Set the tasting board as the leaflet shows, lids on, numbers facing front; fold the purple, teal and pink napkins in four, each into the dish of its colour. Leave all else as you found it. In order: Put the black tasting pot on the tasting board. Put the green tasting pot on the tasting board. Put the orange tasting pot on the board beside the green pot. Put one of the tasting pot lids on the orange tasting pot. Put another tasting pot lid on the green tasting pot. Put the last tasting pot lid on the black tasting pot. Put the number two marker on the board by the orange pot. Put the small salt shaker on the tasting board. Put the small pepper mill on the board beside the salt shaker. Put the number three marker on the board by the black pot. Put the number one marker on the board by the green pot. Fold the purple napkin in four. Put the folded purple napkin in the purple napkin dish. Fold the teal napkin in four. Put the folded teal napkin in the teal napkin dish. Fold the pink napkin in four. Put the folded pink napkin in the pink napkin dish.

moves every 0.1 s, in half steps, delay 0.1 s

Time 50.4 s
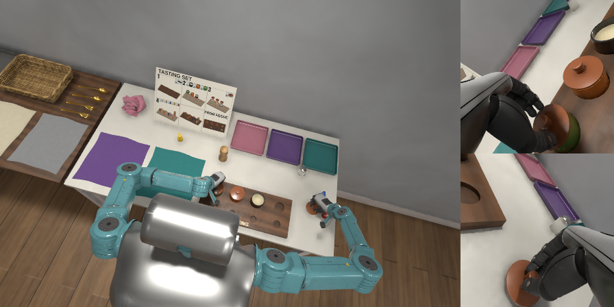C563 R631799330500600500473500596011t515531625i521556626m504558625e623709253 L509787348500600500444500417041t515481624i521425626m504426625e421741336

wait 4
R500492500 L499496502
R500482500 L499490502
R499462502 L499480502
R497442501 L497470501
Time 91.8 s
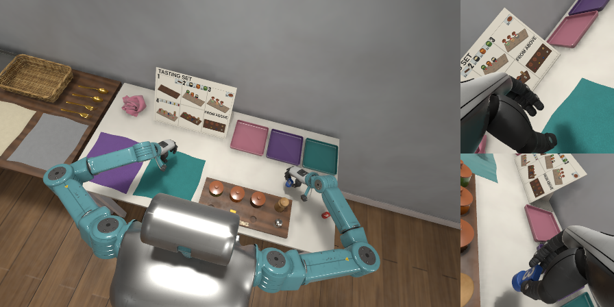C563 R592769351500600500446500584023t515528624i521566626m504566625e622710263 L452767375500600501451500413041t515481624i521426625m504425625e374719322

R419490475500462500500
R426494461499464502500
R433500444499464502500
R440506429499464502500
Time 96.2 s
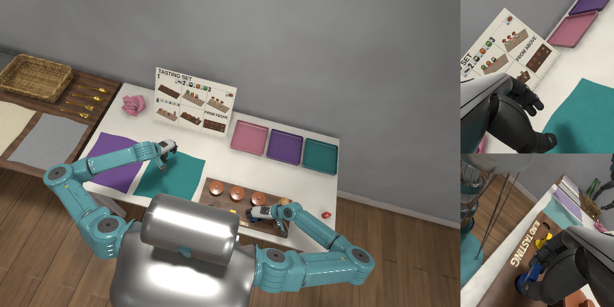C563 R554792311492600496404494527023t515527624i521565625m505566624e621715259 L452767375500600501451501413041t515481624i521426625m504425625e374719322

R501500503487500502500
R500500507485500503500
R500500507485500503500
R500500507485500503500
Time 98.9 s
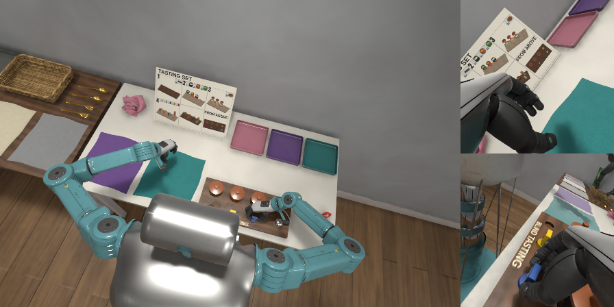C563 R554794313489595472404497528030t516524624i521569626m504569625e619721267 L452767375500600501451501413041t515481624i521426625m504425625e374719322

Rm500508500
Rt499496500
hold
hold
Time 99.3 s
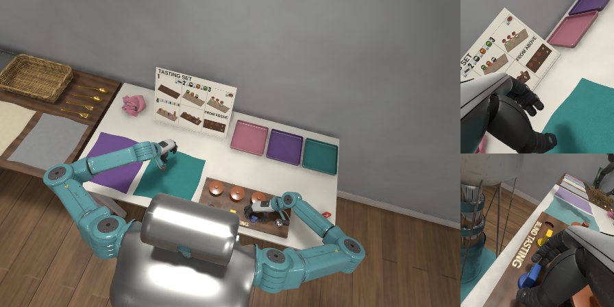C563 R554794313489595472404497528048t515516625i521578626m504578625e619721267 L452767375500600501451501413041t515481624i521426625m504425625e374719322

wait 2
R500492500
R500478500
R501458503
R501438503
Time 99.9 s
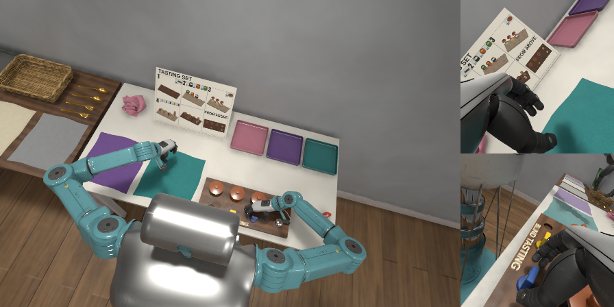C563 R554791313489595472404497528048t515515625i521578626m504578625e619720267 L452767375500600501451501413041t515481624i521426625m504425625e374719322

R502418504500502500500
R511408504501506498500
R534420506505516496500
R556442508507526492500
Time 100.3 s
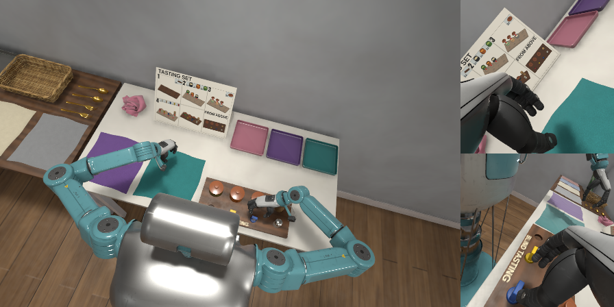C563 R556774314489596474405498531048t515515625i521578626m504578625e621714264 L452767375500600501451501413041t515481624i521426625m504425625e374719322

R571470509510530492500
R573488511510532492500
R573498511510534492500
R572498512511534490500
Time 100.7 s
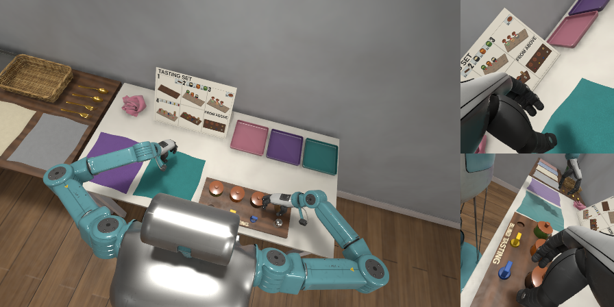C563 R571768316490598483414500552048t515515625i521578626m504578625e623704252 L452767375500600501451501413041t515481624i521426625m504425625e374719322

R571498509509534489500
R571498509509534489500
R571500509508534491500
R569502508508534491500
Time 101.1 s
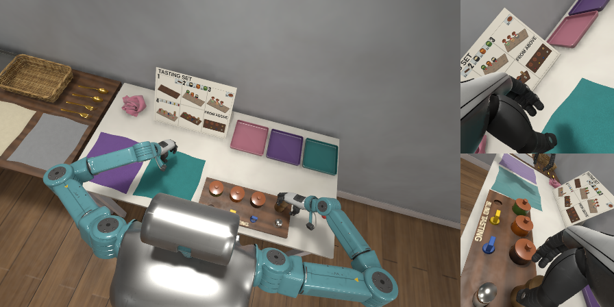C563 R586767319494599492430502572048t515515625i521578626m504578625e622697243 L452767375500600501451501413041t515481624i521426625m504425625e374719322

R570502507507534492500
R569504506506536494500t500501500m500499500
R567504505506536494500e494490475
R567504505506536494500i500499500
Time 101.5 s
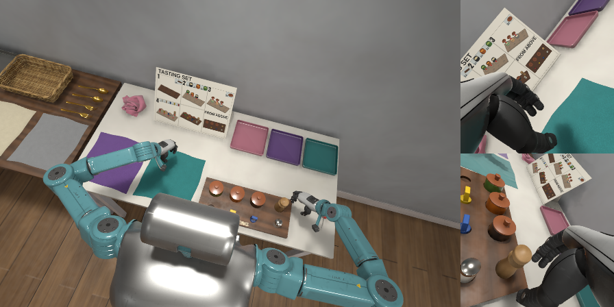C563 R601768320497600497451501587048t515516625i521578626m504578625e621693237 L452767375500600501451501413041t515481624i521426625m504425625e374719322

R565506504503536495500
R564508501502536497500t500501500
R563508500501536498500i500499500m500499500
R563508500501536498500m499500500
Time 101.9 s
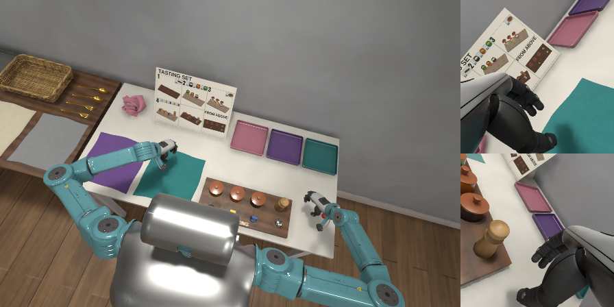C563 R614769321499600500475500597046t515516625i521577626m504578625e620691234 L452767375500600501451501413041t515481624i521426625m504425625e374719322

R561510499501536498500t500505499i500496499m500498499
R560510501500536500500t500501500i500499500m500499500
R561510499500536500500t500504500i500497500m500498500
R560510501500536500500t500499500i501500500
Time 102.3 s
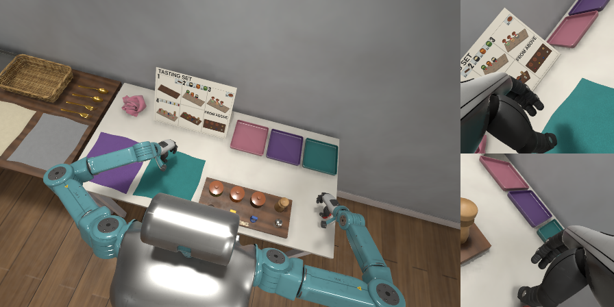C563 R627772321499600500502500600042t515519624i521575625m504576625e620690234 L452767375500600501451501413041t515481624i521426625m504425625e374719322

R561510499500538500500
R561510499499536497500t500499500m500499500
R557518499499534497500
R551530500500530500500i499500500
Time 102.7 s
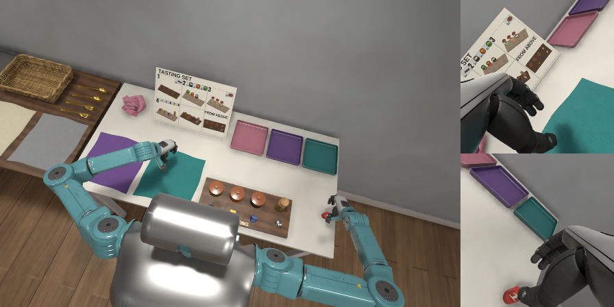C563 R640774321500600500528500596041t515519624i522575625m504575625e621691236 L452767375500600501451501413041t515481624i521426625m504425625e374719322

R535544500500520500500
R519552500501510498500
R507544500501504498500
R500530500
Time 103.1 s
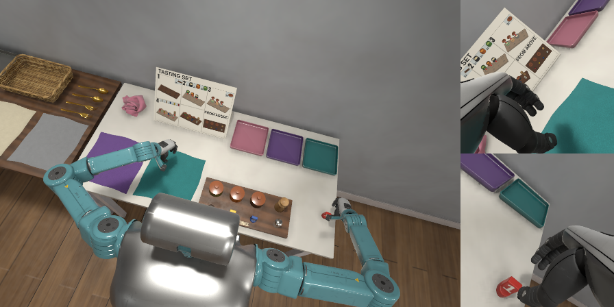C563 R647783321500600500540500592041t515519624i521575625m504574625e622696240 L452767375500600501451501413041t515481624i521426625m504425625e374719322

R500514500
hold
R500500500
hold
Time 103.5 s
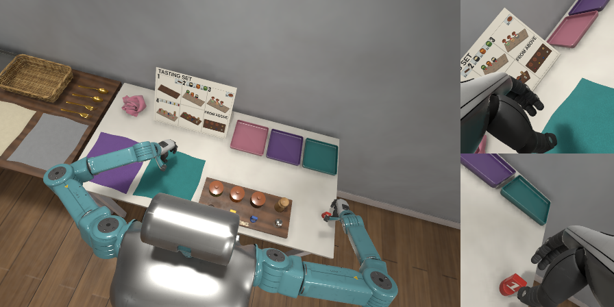C563 R647786321500600500540500592041t515519624i521575625m504574625e622697241 L452767375500600501451501413041t515481624i521426625m504425625e374719322

hold
R500510500t500502500i500499500
R499522502t500506499i500496500m500498500
R497538501t500501500i500499500m500500501
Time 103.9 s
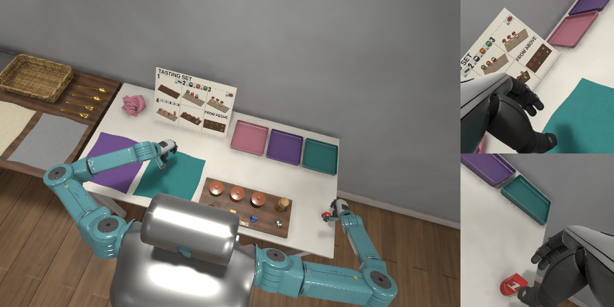C563 R646787321500600500540500592040t515520624i521574625m504574625e622698241 L452767375500600501451501413041t515481624i521426625m504425625e374719322

R497546501t500504500i500498500m500499500
R497542501t500500501i500498500m500498500
R499530502t500501500i500498500m500498500
R500514500t500505499i500496499m500497499
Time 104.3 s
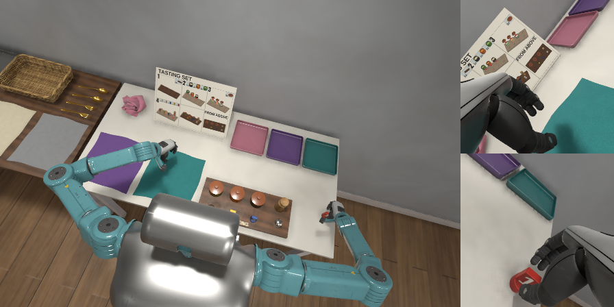C563 R646796322500600500540500592034t515523624i521571625m504573625e623702245 L452767375500600501451500413041t515481624i521426625m504425625e374719322

Rt500501500i501500500m500499500
Rt500505500i500498500m500499500
R500500500t500500501i500500501m500499501
Rt500504500i500496500m500495500
Rt500504500i500496500m500495500
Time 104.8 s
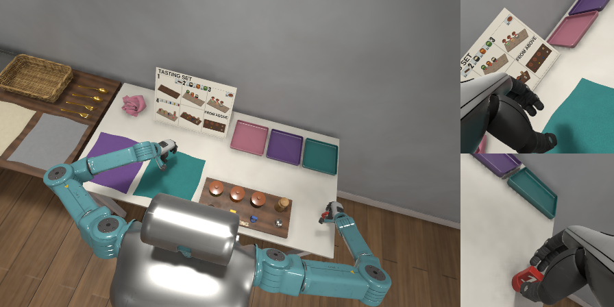C563 R646797322500600500540500592029t515526624i521569625m504571625e623703245 L452767375500600501451501413041t515481624i521426625m504425625e374719322

Rt500505500i500495500m500494500
Rt500504500i500496500m500495500
Rt500504500i500495500m500495500
Rt500504500i500495500m500494500
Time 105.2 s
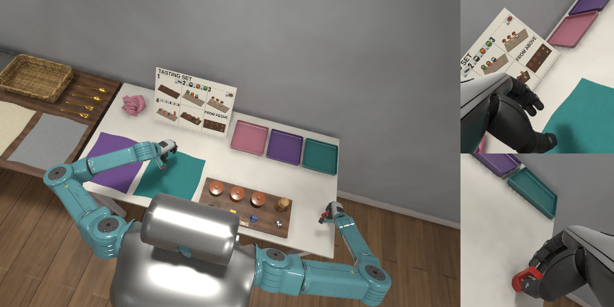C563 R646797322500600500540500592019t515531624i521564625m504564626e623703245 L452767375500600501451501413041t515481624i521426625m504425625e374719322

Rt500504500i500495500m500495500
Rt500504500i500495500m500494500
Ri500495500m500494500
Rt500503499i500499499m500499499
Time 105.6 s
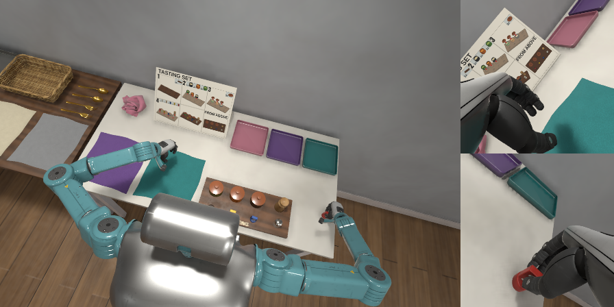C563 R646797322500600500540500592010t516534625i521559626m504559626e623703245 L452767375500600501451501413041t515481624i521426625m504425625e374719322

Rt500507497i500497498m500499498
Rt501512496i500495498m500499498
Ri500494498m500497498
hold
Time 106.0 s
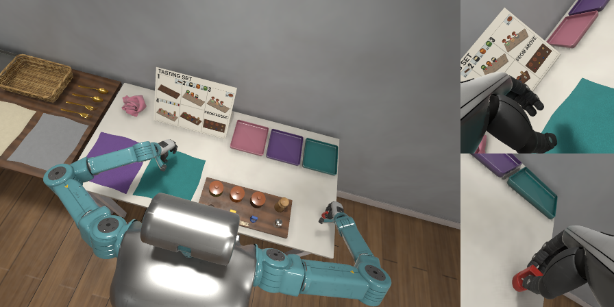C563 R646797322500600500540500592008t516535624i521559625m504558625e623703245 L452767375500600501451501413041t515481624i521426625m504425625e374719322

Rt500509497
hold
hold
R500492500
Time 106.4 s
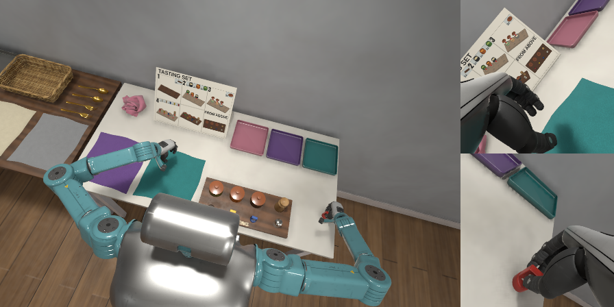C563 R646797322500600500540500592008t516536624i522558625m504558625e623703245 L452767375500600501451501413041t515481624i521426625m504425625e374719322

R499480502
R499462502
R498446503
R495426501500498500500
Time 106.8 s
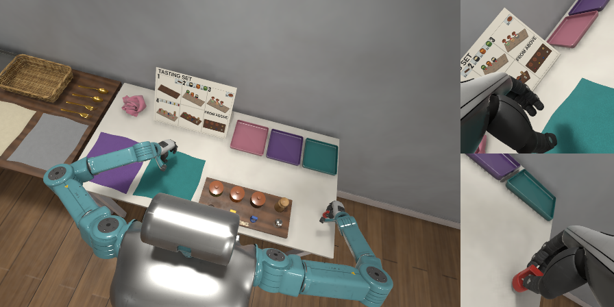C563 R646793322500600500540500592008t515536624i522558625m504558625e623701244 L452767375500600501451500413041t515481624i521426625m504425625e374719322

R489412498500494500500
R482406494499488502500e489462459
R475410492499484502500e487462460
R474424489500482500500e487466467
